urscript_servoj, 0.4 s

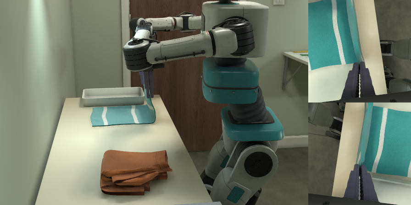R joints 72 66 -73 112 -87 93 -56, 385 -285 887, -12 12 -99, 97 21 -9, 4. L joints 79 7 -84 101 -96 87 14, 345 -79 887, -6 -15 -99, -98 -18 9, 4. Torso joints 343. Base. Camera 230 1459 1344, 6 -95 -30, -100 -6 0
servoj([1.2546, 1.1460, -1.2757, 1.9578, -1.5177, 1.6160, -0.9749]) # right
rq_move(246) # right
servoj([1.3862, 0.1229, -1.4711, 1.7589, -1.6842, 1.5224, 0.2366]) # left
rq_move(247) # left
set_torso([0.343])
set_base([0.000, 0.000, 0.0000])

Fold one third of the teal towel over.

servoj([1.2734, 0.9614, -1.3058, 1.6984, -1.5189, 1.7079, -1.0503]) # right
rq_move(250) # right
servoj([1.3494, 0.1340, -1.4438, 1.5540, -1.5962, 1.5171, 0.0159]) # left
rq_move(249) # left
